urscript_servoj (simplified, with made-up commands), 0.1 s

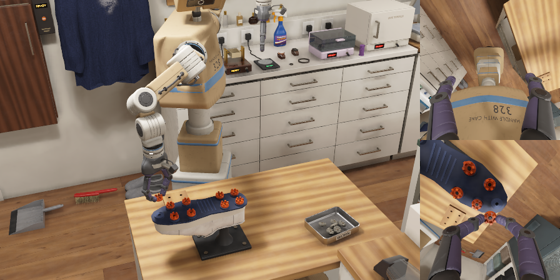R joints 148 62 70 66 68 35 -107, 6 -751 1031, -1 1 -100, -54 -84 -1, 18, tips 0 -17 146, 0 17 146. L joints 162 -16 -120 78 -39 77 -67, 283 -28 1268, 0 0 -100, 0 -100 0, 126, tips 0 75 146, 0 -74 147. Torso joints 558. Base. Camera 361 -1873 1880, -14 86 -50, 99 14 -4
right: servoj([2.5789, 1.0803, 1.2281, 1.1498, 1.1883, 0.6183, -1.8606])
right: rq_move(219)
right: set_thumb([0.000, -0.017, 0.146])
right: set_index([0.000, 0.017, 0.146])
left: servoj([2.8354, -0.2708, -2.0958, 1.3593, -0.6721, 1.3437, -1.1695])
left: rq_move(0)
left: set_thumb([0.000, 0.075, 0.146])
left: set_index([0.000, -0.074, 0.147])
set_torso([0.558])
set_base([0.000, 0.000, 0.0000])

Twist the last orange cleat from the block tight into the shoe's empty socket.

right: servoj([2.6321, 1.1643, 1.2432, 1.0062, 1.1541, 0.6482, -1.8277])
right: rq_move(248)
right: set_thumb([0.000, 0.001, 0.137])
right: set_index([0.000, -0.009, 0.133])
left: servoj([2.8354, -0.2708, -2.0976, 1.3595, -0.6718, 1.3441, -1.1708])
set_base([0.000, 0.000, 0.0001])
